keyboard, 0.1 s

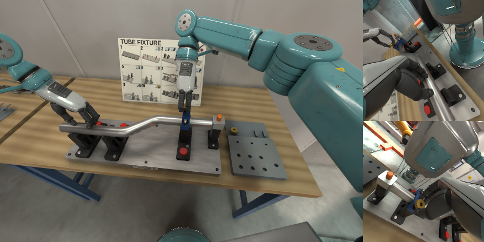R 19 310 352, 0 100 1, -20 1 -98, 23, tips 14 28 125, 22 67 126, 4 65 126. L -315 328 284, -17 99 1, -99 -17 2, 30, tips 15 -24 125, 24 -70 125, 6 -69 125. Base. Camera 1337, 0 74 67, 100 0 0

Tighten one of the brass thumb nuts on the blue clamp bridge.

R> e1 x15 thumb 0 5 -1 index -1 -4 -2 middle 0 -2 -1 L> z2
